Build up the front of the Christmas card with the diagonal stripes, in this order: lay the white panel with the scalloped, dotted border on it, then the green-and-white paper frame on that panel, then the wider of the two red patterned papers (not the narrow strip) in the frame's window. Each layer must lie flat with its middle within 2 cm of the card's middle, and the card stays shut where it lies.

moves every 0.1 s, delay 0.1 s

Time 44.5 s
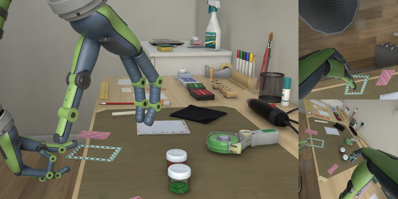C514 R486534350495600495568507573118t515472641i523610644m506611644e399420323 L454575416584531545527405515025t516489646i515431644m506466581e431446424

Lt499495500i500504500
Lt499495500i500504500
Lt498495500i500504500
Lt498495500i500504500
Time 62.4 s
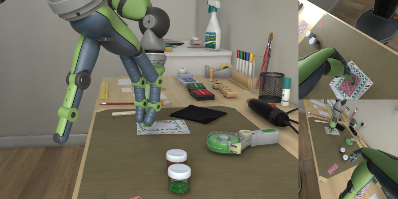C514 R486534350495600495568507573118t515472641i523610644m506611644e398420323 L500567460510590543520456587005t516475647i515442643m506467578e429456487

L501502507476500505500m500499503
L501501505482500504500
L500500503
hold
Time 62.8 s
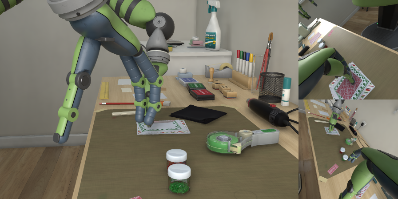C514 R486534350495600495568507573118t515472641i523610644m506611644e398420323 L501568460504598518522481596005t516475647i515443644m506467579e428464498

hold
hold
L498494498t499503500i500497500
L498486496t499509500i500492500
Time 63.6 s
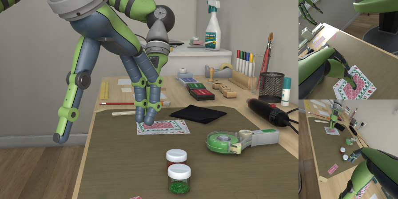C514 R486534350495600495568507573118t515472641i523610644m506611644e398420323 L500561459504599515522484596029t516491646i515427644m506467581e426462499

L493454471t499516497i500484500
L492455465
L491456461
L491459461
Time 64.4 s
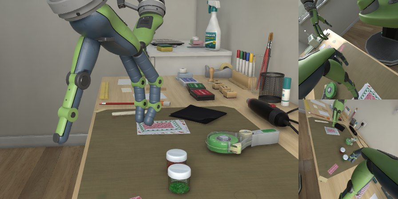C514 R486534350495600495568507573118t515472641i523610644m506611644e399419323 L496537441504599515522484596057t515510643i515408644m506466581e421450491

hold
hold
hold
hold
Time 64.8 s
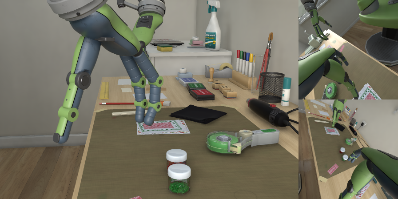C514 R486534350495600495568507573118t515472641i523610644m506611644e399419323 L496537441503599515522484596057t515510643i515408644m506466581e420450491

hold
hold
hold
hold
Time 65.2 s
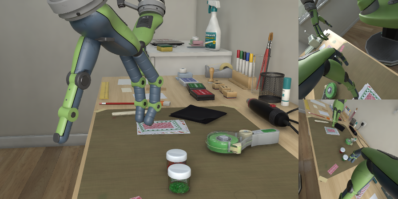C514 R486534350495600495568507573118t515472641i523610644m506611644e399419323 L496537441503599515522485596057t515510643i515408644m506466581e420450491

done
